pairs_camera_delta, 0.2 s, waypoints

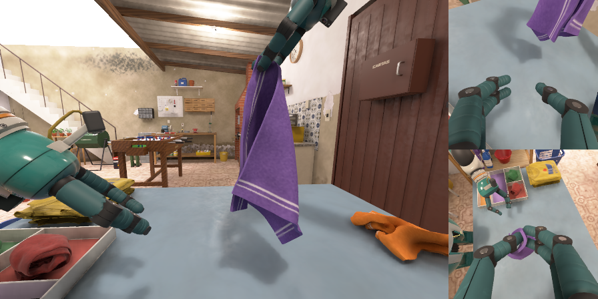R 67 -141 267, -61 77 19, 11 -15 98, 0, tips 0 -7 144, 12 8 145, -12 7 145. L -127 95 221, 59 66 46, 65 -5 -76, 40, tips 0 29 146, 12 -28 146, -12 -28 146. Base. Head -3 9. Camera 278, 0 -99 -15

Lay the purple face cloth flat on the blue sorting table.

R: position x=-1 y=+0 z=-1 thumb thumb_x=+0 thumb_y=+6 thumb_z=-2 index index_x=+0 index_y=-5 index_z=-2 middle middle_x=+0 middle_y=-4 middle_z=-2 | L: position x=+24 y=-4 z=-1 rotation rx=+9.3 ry=+7.5 rz=-2.5 grip=-1 thumb thumb_x=+0 thumb_y=+0 thumb_z=+0 index index_x=+0 index_y=+1 index_z=+0 middle middle_x=+0 middle_y=+0 middle_z=+0 | base forward=+0 left=+0 turn_left=+0.0 | head pan=-0.8 tilt=+0.4
